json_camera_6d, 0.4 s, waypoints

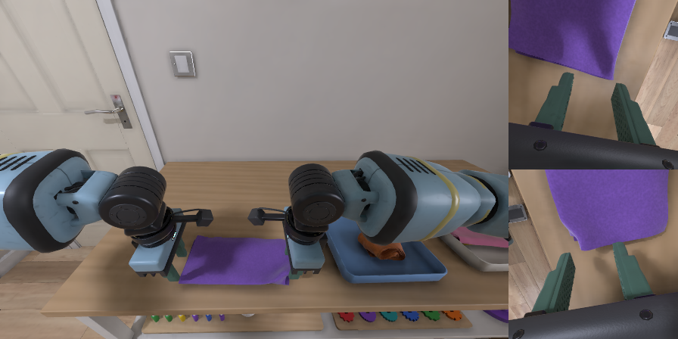R 84 205 375, -2 81 59, -2 -59 81, 40. L -170 209 375, 2 81 59, 2 59 -81, 40. Base. Head 0 32. Camera 1195, 0 -85 -53
{"right": {"position": [0.084, 0.205, 0.375], "rotation": [-1.000, -0.007, -0.027, -0.018, -0.589, 0.808], "gripper": 0.040}, "left": {"position": [-0.170, 0.209, 0.375], "rotation": [1.000, -0.027, 0.001, 0.016, 0.588, -0.809], "gripper": 0.040}, "base": [0.000, 0.000, 0.000], "head": [0.000, 0.559]}

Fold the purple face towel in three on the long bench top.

{"right": {"position": [0.064, 0.238, 0.384], "rotation": [-1.000, -0.006, -0.028, -0.018, -0.616, 0.788], "gripper": 0.036}, "left": {"position": [-0.151, 0.243, 0.383], "rotation": [1.000, -0.026, 0.000, 0.016, 0.616, -0.788], "gripper": 0.036}, "base": [0.000, 0.000, 0.000], "head": [0.000, 0.559]}
